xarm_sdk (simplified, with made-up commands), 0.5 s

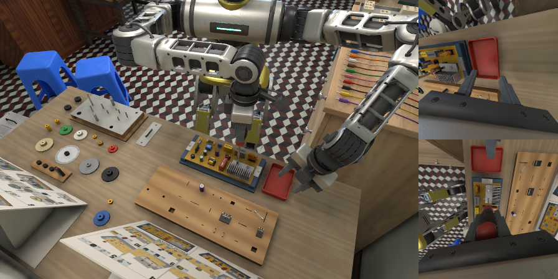R 397 90 169, 0 0 -100, 100 6 0, 29. L 442 246 51, -7 -33 -94, 52 79 -32, 50. Base. Camera 838 124 673, -61 -17 -77, -24 97 -2
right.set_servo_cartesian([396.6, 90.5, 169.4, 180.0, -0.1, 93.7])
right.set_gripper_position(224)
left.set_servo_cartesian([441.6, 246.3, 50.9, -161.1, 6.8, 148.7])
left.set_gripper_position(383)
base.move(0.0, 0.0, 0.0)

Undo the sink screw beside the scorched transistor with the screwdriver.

right.set_servo_cartesian([397.8, 91.2, 166.4, 180.0, 0.0, 154.3])
right.set_gripper_position(3)
left.set_servo_cartesian([441.9, 246.3, 50.7, -161.1, 6.8, 148.7])
base.move(0.1, 0.0, 0.0)
